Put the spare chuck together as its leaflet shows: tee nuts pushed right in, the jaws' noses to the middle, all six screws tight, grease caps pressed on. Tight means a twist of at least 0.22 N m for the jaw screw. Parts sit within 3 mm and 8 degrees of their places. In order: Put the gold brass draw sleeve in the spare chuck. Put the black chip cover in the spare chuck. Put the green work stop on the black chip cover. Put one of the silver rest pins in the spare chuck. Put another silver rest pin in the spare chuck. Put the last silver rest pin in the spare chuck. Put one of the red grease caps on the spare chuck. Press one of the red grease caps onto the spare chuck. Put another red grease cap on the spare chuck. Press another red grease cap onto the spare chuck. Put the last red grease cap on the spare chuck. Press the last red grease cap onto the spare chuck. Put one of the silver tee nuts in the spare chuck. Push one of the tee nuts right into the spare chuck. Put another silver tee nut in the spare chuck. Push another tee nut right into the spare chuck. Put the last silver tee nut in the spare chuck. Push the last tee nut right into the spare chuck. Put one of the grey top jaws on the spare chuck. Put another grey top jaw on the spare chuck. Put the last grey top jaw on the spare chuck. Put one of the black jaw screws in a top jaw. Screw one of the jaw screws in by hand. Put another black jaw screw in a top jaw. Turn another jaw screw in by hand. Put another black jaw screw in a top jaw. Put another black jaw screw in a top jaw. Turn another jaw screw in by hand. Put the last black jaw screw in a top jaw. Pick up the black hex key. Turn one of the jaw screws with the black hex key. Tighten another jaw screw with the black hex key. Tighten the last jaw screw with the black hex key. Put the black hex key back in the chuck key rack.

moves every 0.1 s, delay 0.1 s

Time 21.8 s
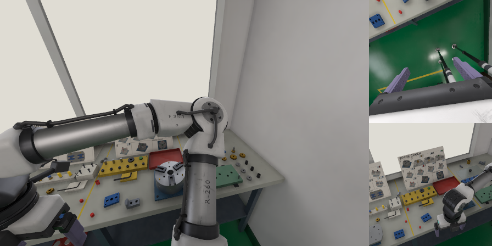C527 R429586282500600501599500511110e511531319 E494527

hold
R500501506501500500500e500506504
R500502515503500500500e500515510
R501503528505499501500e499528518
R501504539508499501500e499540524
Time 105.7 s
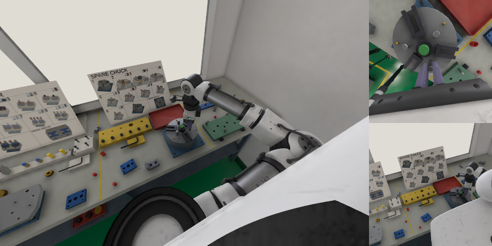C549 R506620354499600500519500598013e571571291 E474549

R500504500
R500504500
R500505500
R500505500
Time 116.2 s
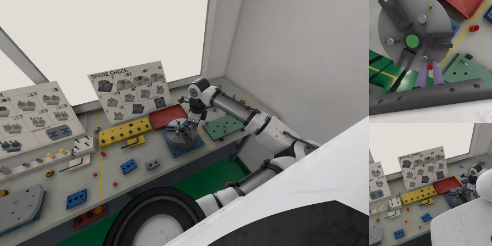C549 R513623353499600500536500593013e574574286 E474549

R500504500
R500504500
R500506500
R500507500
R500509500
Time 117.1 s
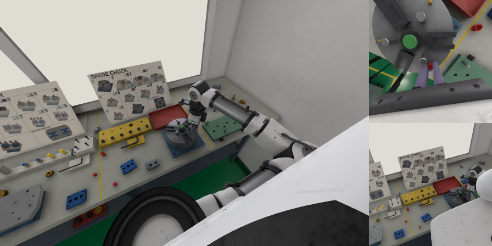C549 R513626354499600500536500593013e574576286 E474549

R500502500500500500514
R500501500500500500511
R499499500e500495500
R499496500
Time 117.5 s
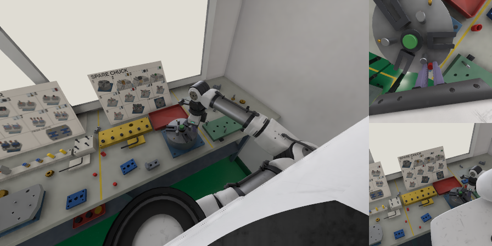C549 R513626353499600500536500593013e574575286 E474549

R499490500
R500487499
R501490500
R500496500
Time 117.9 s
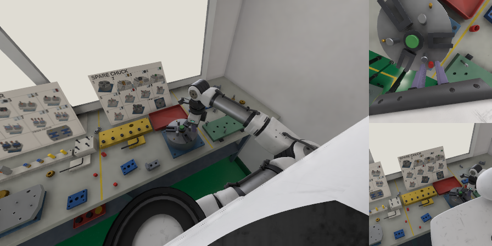C549 R513623353499600501536500593024e574574286 E474549

hold
R500500500
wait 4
R500500501
hold
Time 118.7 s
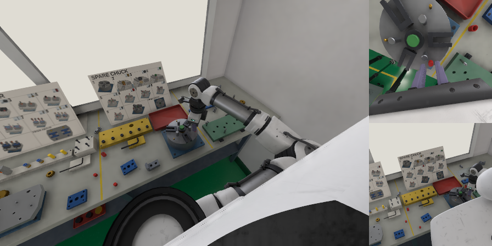C549 R513623353499600500536500593024e574574286 E474549

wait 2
R501500499500500500476
R502501498
R502503499
R501504500
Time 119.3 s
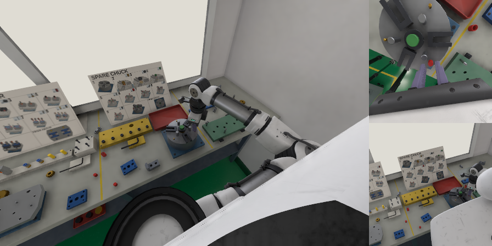C549 R514623353499600500536500593024e574574286 E474549

R500504500
R500505500
R500505500
R500504500
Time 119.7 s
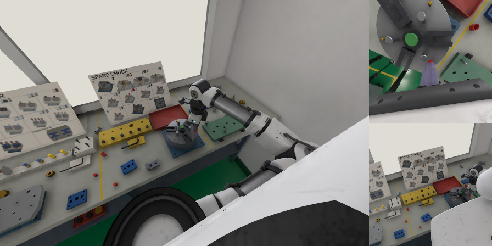C549 R514625353499600500536500593000e574575286 E474549

R499503500
R499504500
hold
hold
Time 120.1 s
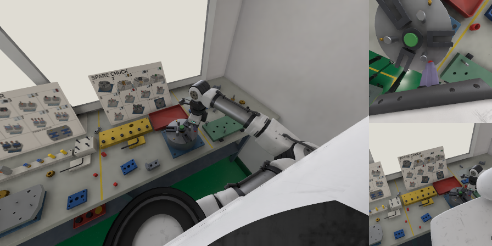C549 R514625353499600501536500593000e574575286 E474549

hold
hold
R500506500
R500507500
R500508500
R500509500
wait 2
R500504500
R500500500499500500528
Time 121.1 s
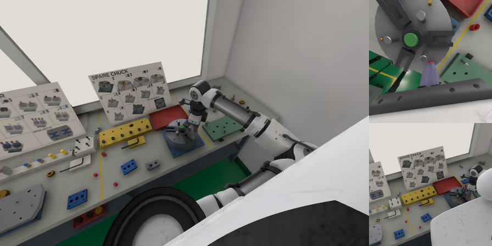C549 R514625354499600501536499593000e574576286 E474549

R500493500
R500488500
R500486499
R500488500
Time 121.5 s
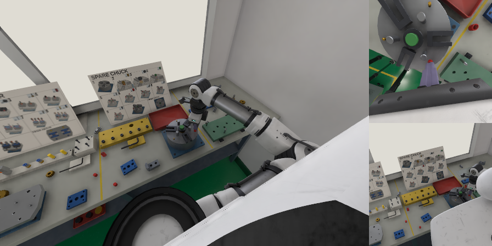C549 R514622353499600500536500593005e574574286 E474549

R500492501
hold
R500500500
hold
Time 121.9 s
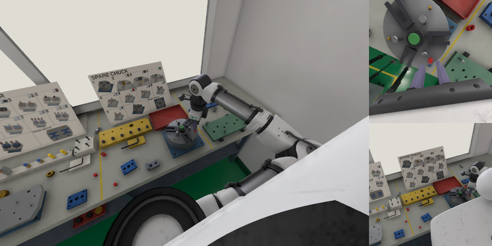C549 R514619353499600500536500593028e574573286 E474549

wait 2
R500493500e500492500
R499486499
R493481495500501500500
R486483490500502500500
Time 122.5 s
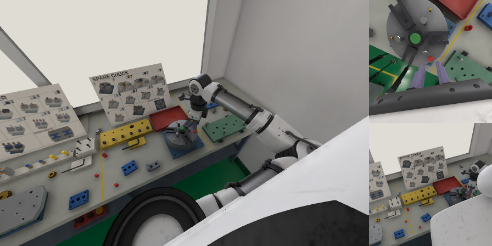C549 R513617352499600500537500593028e574572286 E474549

R477488485500505500500
R470496480500507500500e495492507
R465501477500508500500
R463503475499508500500
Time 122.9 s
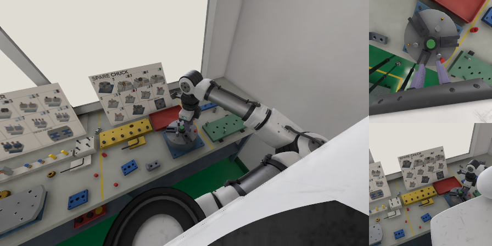C549 R499612343499600501546500589028e572567289 E474549

R463503475499508500500e491493515
R463505475500508500500
R463504474500508500500
R462503474500508501500
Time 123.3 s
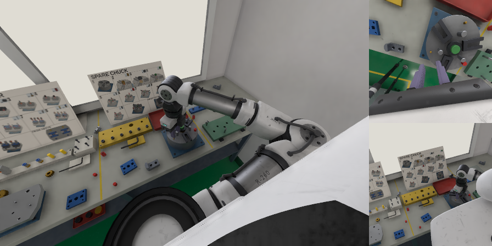C549 R485613334500600501555499584028e567563297 E474549

R462504474500509501500e482490524
R462505475499509501504
R463505475499508500500
R463505474500508500500e472489528
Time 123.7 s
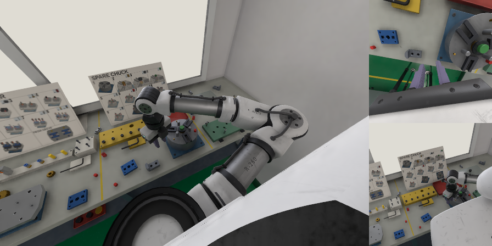C549 R469616324500600500565500576028e559561308 E474549

R462504474500508500500
R461504474500508501497
R461505474500508501500e461489528
R462505474500508501500
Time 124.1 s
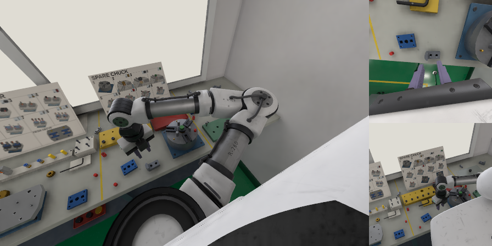C549 R453618313500600501574500568032e543555320 E474549

R462504474499508500508
R463504475499508500500e452489522
R466508477500508501500
R469513480500507501500
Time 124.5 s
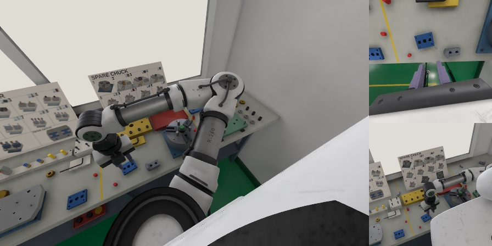C549 R438620302500600501581500559030e523550330 E474549

R474518484
R479522487
R482525489
R483526491e471509508
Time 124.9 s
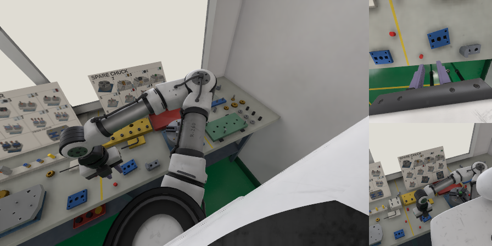C549 R428629296500600500583500556030e508553335 E474549

R486526492
R489524493500500500503
R492522495
R494520497
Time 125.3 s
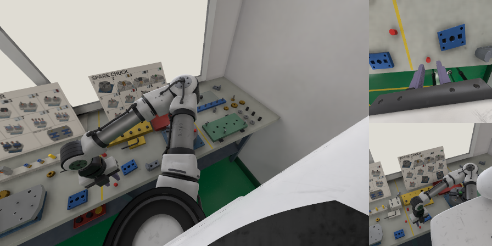C549 R423640294500600500583500556033e499559338 E474549

R497519498500500501495
R500517499
R501512500
R500507500e497500500
